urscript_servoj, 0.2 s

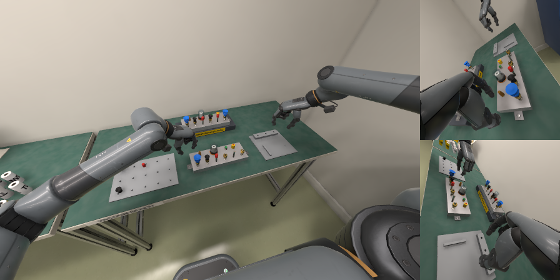R joints 84 102 -93 92 140 -54 -58, 542 -456 140, 2 3 -100, 67 74 4, 29, tips 17 15 123, 26 77 125, 6 44 75, -13 40 67. L joints 48 43 -49 116 59 -65 10, 536 -19 95, 5 -2 -100, -47 88 -4, 23, tips 17 -17 124, 26 -71 125, 6 -43 75, -13 -40 66. Torso joints 610. Base. Head -14 45. Camera 130 -20 538, 69 -17 -71, -24 -97 0
servoj([1.4613, 1.7844, -1.6218, 1.5997, 2.4421, -0.9429, -1.0136]) # right
rq_move(178) # right
set_thumb([0.017, 0.015, 0.123]) # right
set_index([0.026, 0.077, 0.125]) # right
set_middle([0.006, 0.044, 0.075]) # right
set_ring([-0.013, 0.040, 0.067]) # right
servoj([0.8461, 0.7487, -0.8611, 2.0266, 1.0287, -1.1414, 0.1694]) # left
rq_move(193) # left
set_thumb([0.017, -0.017, 0.124]) # left
set_index([0.026, -0.071, 0.125]) # left
set_middle([0.006, -0.043, 0.075]) # left
set_ring([-0.013, -0.040, 0.066]) # left
set_torso([0.610])
set_base([0.000, 0.000, 0.0000])
set_head([-0.2386, 0.7837])

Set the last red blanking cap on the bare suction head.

servoj([1.4616, 1.7843, -1.6219, 1.5999, 2.4409, -0.9427, -1.0128]) # right
set_index([0.027, 0.077, 0.125]) # right
set_middle([0.006, 0.044, 0.074]) # right
servoj([0.7877, 0.8704, -0.7766, 2.0196, 1.2352, -1.1118, -0.0649]) # left
rq_move(201) # left
set_thumb([0.017, -0.021, 0.123]) # left
set_index([0.025, -0.062, 0.123]) # left
set_middle([0.006, -0.043, 0.074]) # left
set_ring([-0.013, -0.040, 0.065]) # left
set_base([0.000, 0.000, -0.0002])
